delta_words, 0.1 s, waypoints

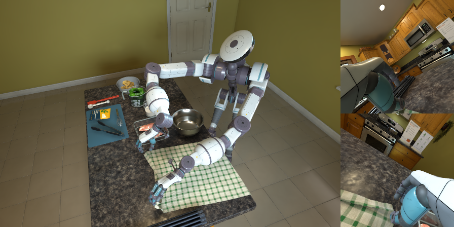R -192 1104 932, -9 100 -2, -97 -10 -20, 35, tips 21 30 153, 30 86 155, 6 86 154. L -111 1090 574, -47 70 -54, 46 71 53, 35, tips 21 -30 153, 30 -86 154, 6 -86 154. Camera 1156, -2 65 76, 100 3 0

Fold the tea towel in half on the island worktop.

R right 20 up 50 tipright 1 open 14t500491500i500508500m500508500 L right 40 up 40 tipaway 3 cw 3 tipright 4 open 15t500509500i500491500m500492500
